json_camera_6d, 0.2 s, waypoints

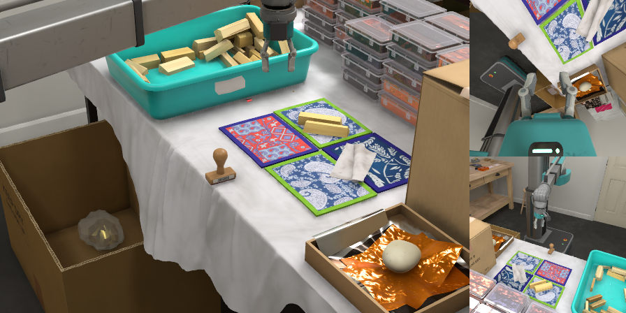R 86 -178 1465, 3 86 51, 100 -1 -5, 37. Camera 888, -1 -85 -53
{"arm": {"position": [0.086, -0.178, 1.465], "rotation": [0.038, -0.515, 0.856, 0.999, -0.008, -0.049], "gripper": 0.037}}

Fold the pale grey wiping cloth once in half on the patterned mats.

{"arm": {"position": [0.129, -0.191, 1.485], "rotation": [0.142, -0.513, 0.846, 0.989, 0.040, -0.142], "gripper": 0.031}}
